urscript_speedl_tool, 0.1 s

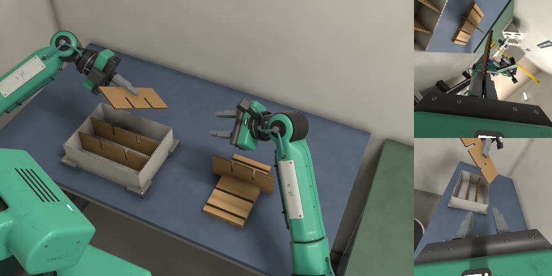R 24 885 820, -74 47 48, 27 -45 85, 40. L -197 864 911, 81 41 -42, 53 -81 24, 5. Base. Camera 2013, 0 75 66, 100 0 0

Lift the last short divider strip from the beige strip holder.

speedl(in_tool([-0.146, -0.014, 0.028, 0.19, -0.48, 0.42]), a=5) # right
rq_move(162) # right
speedl(in_tool([0.034, -0.070, -0.029, 0.50, 0.35, 0.38]), a=5) # left
rq_move(255) # left
set_base([0.000, 0.000, 0.00])
